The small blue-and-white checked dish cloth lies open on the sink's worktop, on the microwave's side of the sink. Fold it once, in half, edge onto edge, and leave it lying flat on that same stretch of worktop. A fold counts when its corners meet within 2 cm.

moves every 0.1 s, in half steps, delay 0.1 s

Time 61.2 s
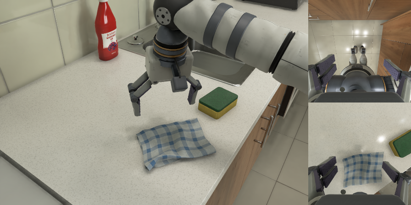C536 R503588376496598517597501522115e563547336 L621557294500600500418500558120e678529272

R502486497
hold
hold
hold
R498502499500494500497
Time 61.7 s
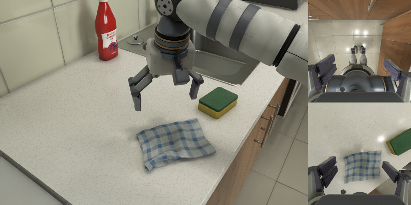C536 R504585376496598517597500522115e564546337 L621557294500600500418500558120e678529272

R497504498498488499493
R495504494497478498500
R493506493496470499487
R494508491494464498500
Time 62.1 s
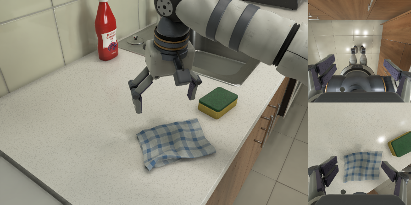C536 R503586375496599516595500530109e564545337 L621557294500600500418500558120e678529272

R494510491494460498494
R494508491494460498500e501494506
R493508490494460498494
R493508490494462498500
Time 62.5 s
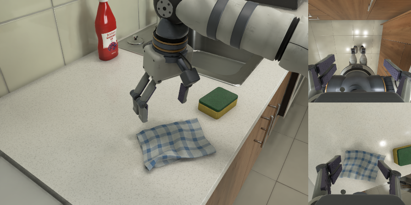C536 R502587373493599510584500554096e565543338 L621557294500600500418500558120e678529272

R493508490494460498494
R494508491494460498500
R494508491494460498493
R493508493494460498500
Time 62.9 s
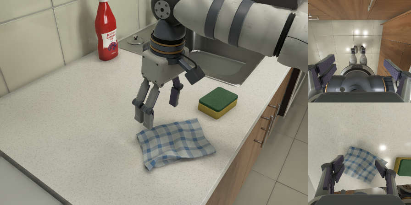C536 R500589371493600504566502575085e565542341 L621557294500600500418500558120e678529272

R493508490494460498495
R493510490494460498500
R493508490493460500494e493500513
R494508491494460498500
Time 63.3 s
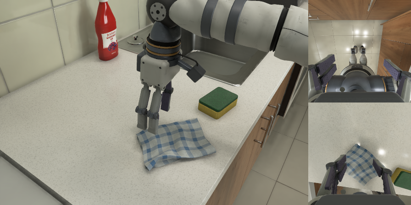C536 R499591370494600498543504590073e564540344 L621557294500600500418500558120e678529272

R494508491494460498493
R494510491494460498500
R494510491494460498495
R494508491494462498500
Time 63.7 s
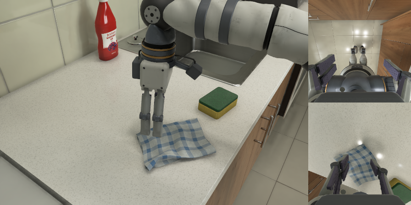C536 R498592368497600493516507598060e562540348 L621557294500600500418500558120e678529272

R493508490494460498494
R494508491494460498500
R493510493493462500496
R495514494493468500500
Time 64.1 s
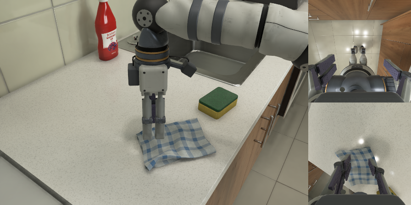C536 R497594366501599489489511599049e560541352 L621557294500600500418500558120e678529272

R496522495496476499500
R498528496498486499500
R500532497
R500528500e495510489
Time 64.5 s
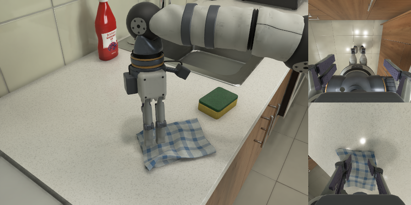C536 R496598365504599486472514595045e558542354 L621557294500600500418500558120e678529272

R500522500
R500514500
R500508500499500502507
R501510496500500500500
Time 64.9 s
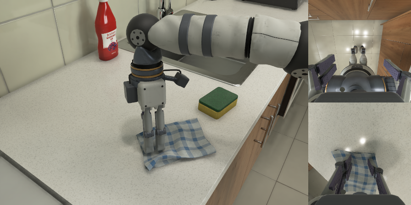C536 R496602365504599486471514595045e558544352 L621557294500600500418500558120e678529272

R501510491503500500514
R503510490503500500500
R503510490503500500520
R501508491
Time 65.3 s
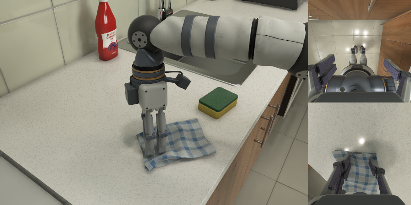C536 R496603363503599488471512595058e559544350 L621557294500600500418500558120e678529272

R503506490502500501507
R504506488
R503506490502500501507
R503506490
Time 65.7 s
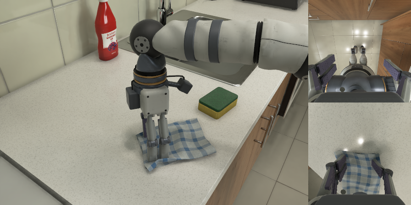C536 R497604362502600490471510595073e560543348 L621557294500600500418500558120e678529272

R503506490501500498506
R503506490501500498500
R501506491501500498507
R503508490500500500500
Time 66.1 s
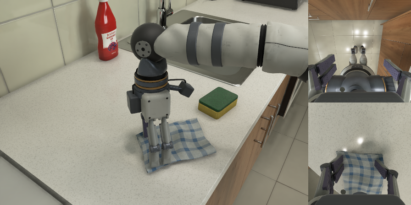C536 R497604360502600492471508595087e560543346 L621557294500600500418500558120e678529272

R503506492
R502506494500500500500
hold
hold
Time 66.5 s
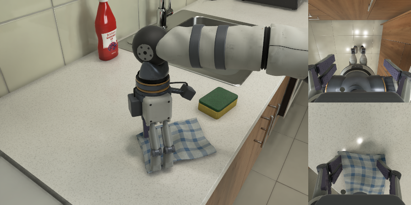C536 R498605359502600493471507595095e561543344 L621557294500600500418500558120e678529272

hold
R501502498
R501496498
R501486498
R503472500
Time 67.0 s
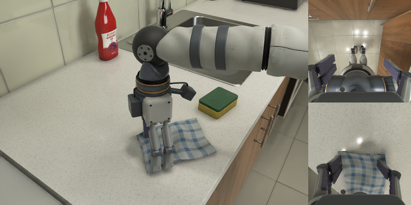C536 R498604358502600493471507595095e561543344 L621557294500600500418500558120e678529272

R510456497
R517442493500500500504
R529434487e530474492
R542428483500500500510e540470485
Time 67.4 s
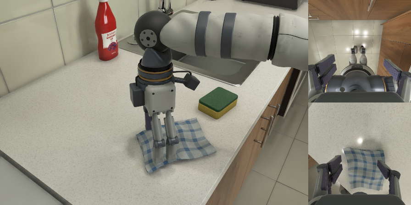C536 R500597358502600493471508595095e564540345 L621557294500600500418500558120e678529272

R560432479e552466476
R572432475501500498507e560472461
R578436470e565476458
R578436467500500497506e564478465
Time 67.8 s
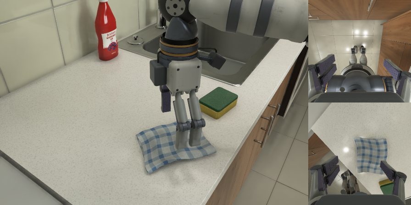C536 R510583354501600493471507595111e574534340 L621557294500600500418500558120e677529272

R575438470
R570444474500500497503
R554456480
R535472486
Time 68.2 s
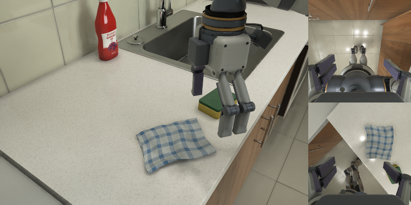C536 R525571348501600492471508595120e587529335 L621557294500600500418500558120e677529272

R517486493
hold
hold
hold
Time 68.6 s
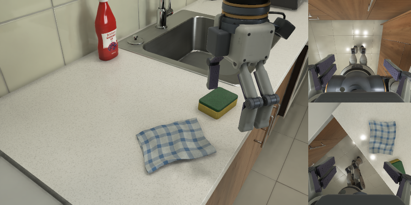C536 R530567346502600492471508595120e591528334 L621557294500600500418500558120e678529272

hold
hold
hold
hold
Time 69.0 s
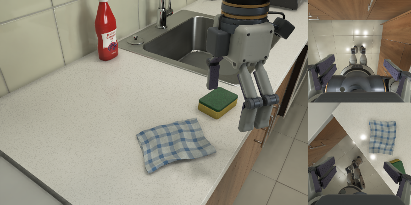C536 R530567346502600492471508595120e591528334 L621557294500600500418500558120e678529272

hold
hold
hold
hold
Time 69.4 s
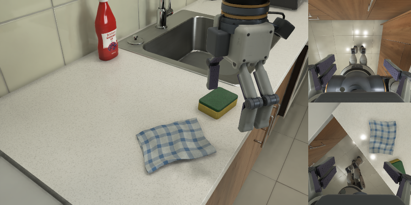C536 R530567346502600492471508595120e591528334 L621557294500600500418500558120e678529272

hold
hold
hold
hold
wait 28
done
